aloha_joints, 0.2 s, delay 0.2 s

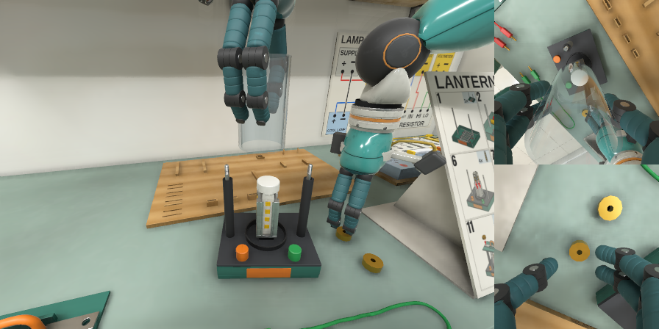R joints 91 71 -101 112 90 -62 -66, 408 -262 868, 0 0 -100, -56 83 0, 38, tips 0 -28 146, 12 27 147, -12 27 147. L joints 113 18 -80 73 -73 88 37, 422 -110 1049, 0 0 -100, 76 -65 0, 50, tips 0 33 145, 12 -34 146, -12 -33 147. Torso joints 487. Base. Head -16 24. Camera 197 -26 1078, 88 -25 -41, -27 -96 0
[1.965, 0.322, -1.390, 1.283, -1.281, 1.534, 0.651, 0.40, 0.000, 0.033, 0.145, 0.012, -0.034, 0.146, -0.012, -0.033, 0.147, 1.584, 1.242, -1.762, 1.956, 1.569, -1.080, -1.145, 0.30, 0.000, -0.028, 0.146, 0.012, 0.027, 0.147, -0.012, 0.027, 0.147, 0.487, 0.000, 0.000, 0.000, -0.278, 0.419]

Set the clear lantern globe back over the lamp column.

[1.920, 0.281, -1.425, 1.287, -1.324, 1.474, 0.676, 0.28, 0.000, 0.017, 0.141, 0.012, -0.021, 0.144, -0.012, -0.020, 0.144, 1.584, 1.244, -1.762, 1.958, 1.568, -1.080, -1.144, 0.30, 0.000, -0.029, 0.146, 0.012, 0.027, 0.147, -0.012, 0.027, 0.147, 0.487, 0.000, 0.000, 0.000, -0.277, 0.418]
